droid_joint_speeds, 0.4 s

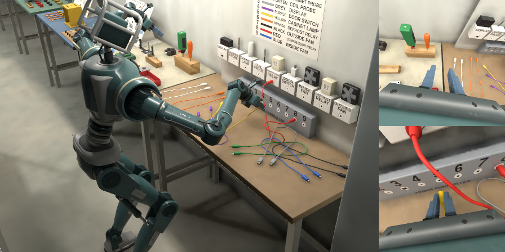R joints 57 42 -53 91 -144 66 41, 655 -254 80, 73 0 -68, 0 -100 0, 12. L joints 135 86 -104 113 -88 73 18, 469 388 303, 70 -14 -70, -20 -98 0, 30. Torso joints 329. Base. Camera -488 -1530 1021, 43 74 -53, 85 -52 -4

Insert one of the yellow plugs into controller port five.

[0.02, -0.08, -0.02, -0.19, -0.01, -0.09, -0.07, 1.00, 0.00, 0.00, 0.00, 0.00, 0.00, 0.00, 0.00, 0.73, 0.000, 0.000, 0.000, 0.000]
